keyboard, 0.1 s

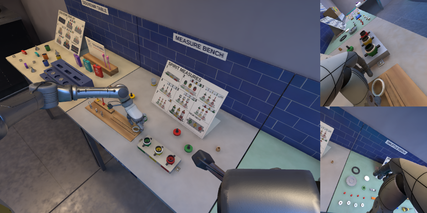R 182 391 116, 0 100 0, 86 0 50, 104, tips 9 -10 133, 25 112 135, 7 113 135, -11 113 131. L -134 863 669, 0 100 -1, -77 0 64, 33, tips 14 -17 124, 16 -85 126, 7 -47 80, -11 -43 71. Base. Camera 892, 0 72 70, 100 -1 0

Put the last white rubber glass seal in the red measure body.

L> f2
